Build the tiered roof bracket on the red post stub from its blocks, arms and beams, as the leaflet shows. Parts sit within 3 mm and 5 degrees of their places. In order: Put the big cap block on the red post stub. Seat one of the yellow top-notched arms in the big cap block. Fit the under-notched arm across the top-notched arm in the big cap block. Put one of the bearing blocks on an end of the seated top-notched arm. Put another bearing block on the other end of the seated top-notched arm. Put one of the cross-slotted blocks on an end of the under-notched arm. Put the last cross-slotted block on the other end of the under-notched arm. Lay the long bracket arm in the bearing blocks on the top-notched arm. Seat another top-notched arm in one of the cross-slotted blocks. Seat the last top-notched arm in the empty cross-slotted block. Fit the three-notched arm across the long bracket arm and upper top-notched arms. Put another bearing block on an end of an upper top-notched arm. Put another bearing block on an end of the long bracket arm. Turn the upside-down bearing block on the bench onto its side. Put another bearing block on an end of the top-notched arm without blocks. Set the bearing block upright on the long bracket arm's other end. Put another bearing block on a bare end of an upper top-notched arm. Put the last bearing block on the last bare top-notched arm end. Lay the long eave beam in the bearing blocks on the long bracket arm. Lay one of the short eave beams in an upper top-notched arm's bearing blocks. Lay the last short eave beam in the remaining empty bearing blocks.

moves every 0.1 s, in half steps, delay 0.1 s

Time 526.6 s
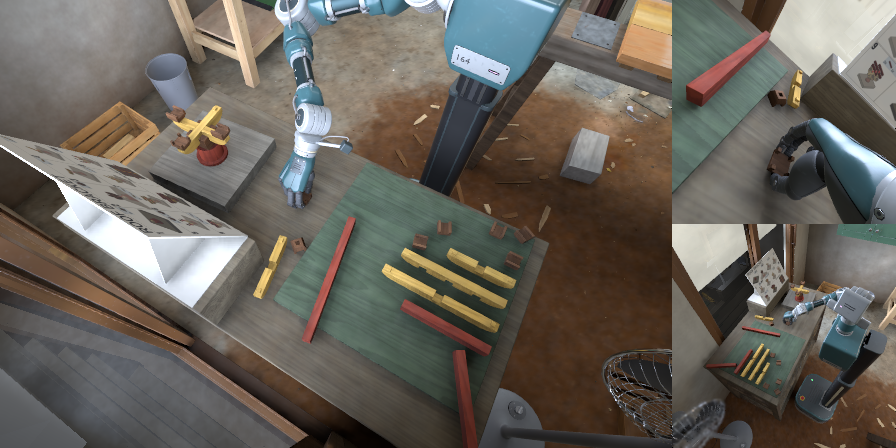C562 R475711381500600500453500412031t514523625i524569626m507569626r490540566l479539560e474645483

R502500501t501509498i499496499m499495498r500500497l500500498
Rt501512497i500494499l501500497
Rm500495498r500500497
R502484501t500513497i500493498m500493498r500500497l501501497
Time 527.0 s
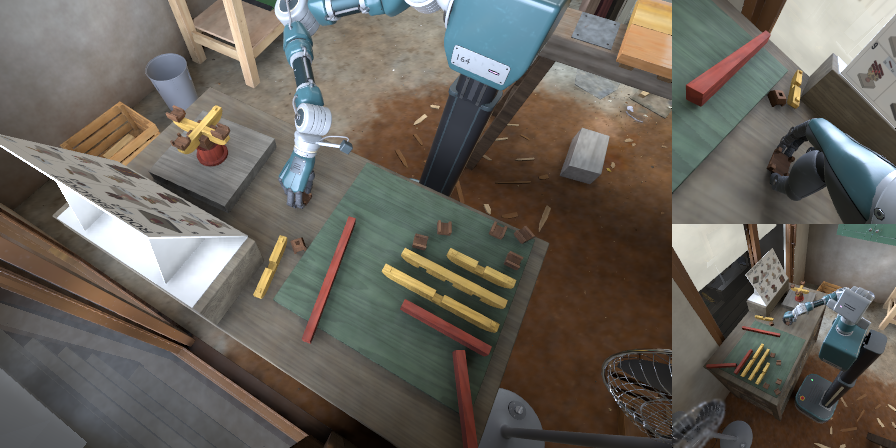C562 R475711381500600500453500412030t515524624i524569625m506569625r490540564l479539557e474645483

R503458499r500500497
R498440506500506500500r500500497l500500498
R492440522502514501500r500500497l500500498
R480438548502528501500
